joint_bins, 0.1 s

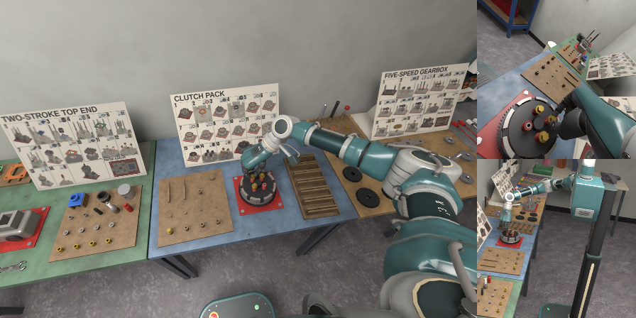R joints 56 48 -75 84 104 -62 -73, 505 -143 903, 0 -1 -100, -9 100 -1, 0, tips 14 37 124, 16 58 125, 6 44 68, -10 40 60, -21 40 54. Torso joints 813. Base. Head -11 53. Camera 126 -19 1526, 59 -11 -80, -19 -98 0

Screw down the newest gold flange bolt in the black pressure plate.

127 135 124 141 108 149 173 0 128 128 128 128 128 128 128 128 128 128 128 128 128 128 128 128 128 128 128 128 128
